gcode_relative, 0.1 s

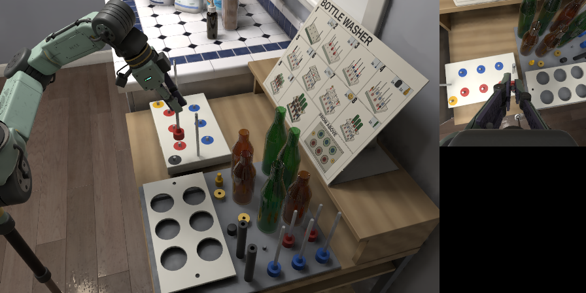R 620 151 1023, 44 -8 -90, -17 -99 1, 6. Base. Camera 527 -566 1582, 20 68 -70, 96 -27 1

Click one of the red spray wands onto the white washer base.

G91 G1 X-1.7 Y28.6 Z-0.1 A0.0 B0.0 C0.0 S0.3
